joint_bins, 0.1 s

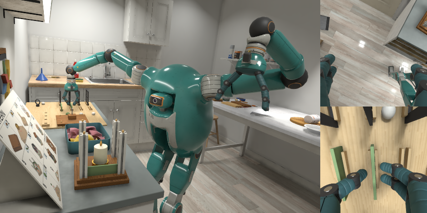R joints 90 121 -119 71 -54 62 -20, 199 -754 54, 0 0 -100, -91 42 0, 22, tips 0 -20 145, 12 19 146, -12 19 146. L joints 117 125 -68 117 -66 100 -67, 325 453 338, 30 0 -95, 0 -100 0, 126, tips 0 75 145, 12 -74 147, -12 -74 147. Torso joints 454. Base. Camera 1010 658 451, -78 -59 -23, -62 78 10

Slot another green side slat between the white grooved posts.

127 127 126 128 130 125 127 44 128 128 128 128 128 128 128 128 128 128 128 128 128 128 128 128 255 128 128 128 128 128 128 128 128 128 128 128 128 128
